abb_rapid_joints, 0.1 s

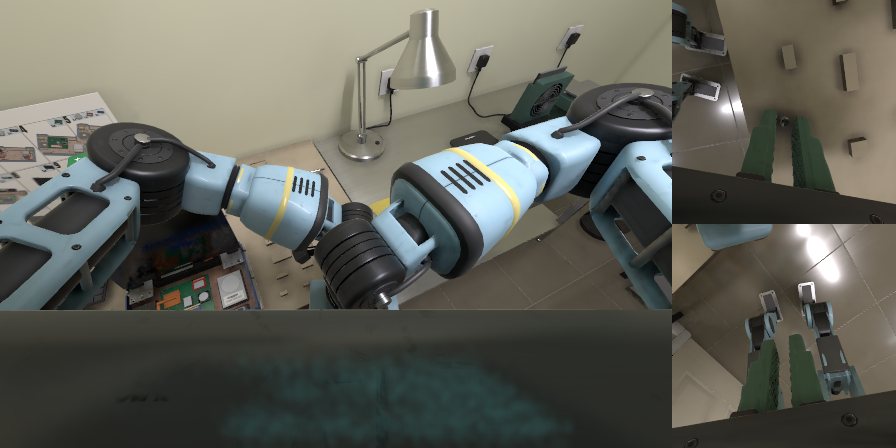R joints 100 13 -103 132 -100 81 -61, 227 -22 971, 0 0 -100, 0 -100 0, 11. L joints 94 2 -118 90 -98 76 2, 365 16 837, -1 23 -97, 100 1 -1, 15. Torso joints 502. Base. Head 0 54. Camera 107 0 1417, 58 0 -81, 0 -100 0
T_ROB_R: MoveAbsJ [100.4,13.5,-102.8,131.8,-99.7,81.0,-60.7], vmax, fine, tool0;
T_ROB_R: g_MoveTo 10.7;
T_ROB_L: MoveAbsJ [93.6,2.4,-117.6,90.3,-97.8,75.7,2.5], vmax, fine, tool0;
T_ROB_L: g_MoveTo 14.7;
Set_torso [502.2];
Set_base [0.0,0.0,0.0];
Set_head [-0.1,54.4];

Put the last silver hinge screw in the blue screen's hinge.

T_ROB_L: MoveAbsJ [93.9,4.3,-117.2,92.3,-98.6,74.2,2.5], vmax, fine, tool0;
Set_base [0.2,0.0,0.0];
